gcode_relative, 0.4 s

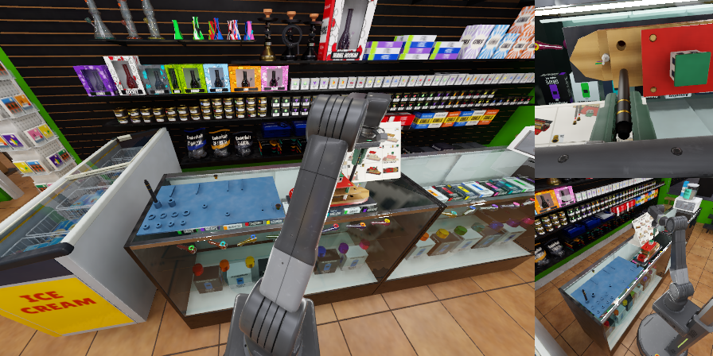R 585 -323 197, 1 1 -100, -22 97 0, 13. Head 4 36. Camera -81 4 579, 81 6 -59, 7 -100 0

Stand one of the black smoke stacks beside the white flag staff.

G91 G1 X6.3 Y2.1 Z-9.4 A-0.2 B0.0 C0.0 S11.8
